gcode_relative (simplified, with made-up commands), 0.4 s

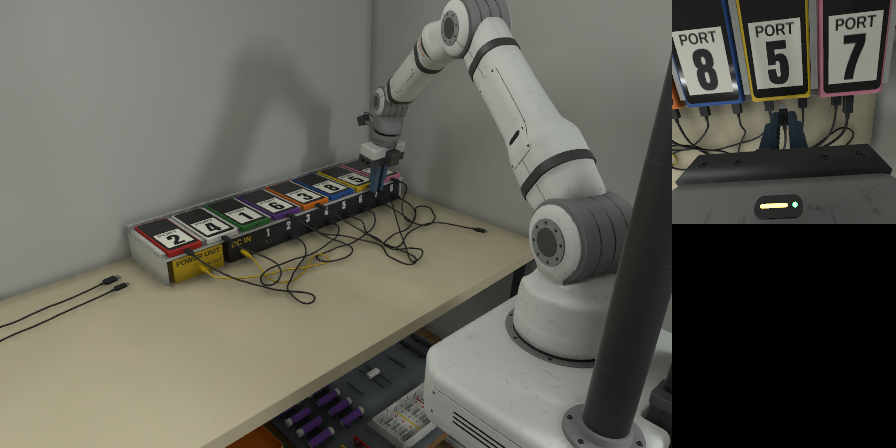R 696 -227 79, 18 1 -98, 3 -100 0, 11. Base. Camera -250 708 600, 69 -58 -43, -65 -76 0

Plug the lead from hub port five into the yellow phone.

G91 G1 X3.1 Y0.5 Z0.4 A0.0 B0.0 C0.0 S0.0
